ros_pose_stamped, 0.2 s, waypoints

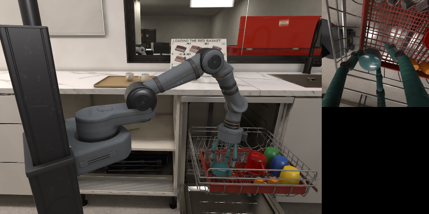R 554 -178 404, -12 1 -99, 94 31 -12, 80. Base. Camera -113 -624 958, 55 77 -33, 81 -58 0
pose: {position: {x: 0.5543, y: -0.1775, z: 0.4043}, orientation: {x: -0.587, y: -0.807, z: 0.034, w: 0.052}}
gripper: {position: 0.0797}
base: {forward: 0.0000, left: 0.0000, turn_left: 0.000}

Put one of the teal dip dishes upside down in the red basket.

pose: {position: {x: 0.5541, y: -0.1817, z: 0.3973}, orientation: {x: -0.599, y: -0.798, z: 0.051, w: 0.040}}
gripper: {position: 0.0403}
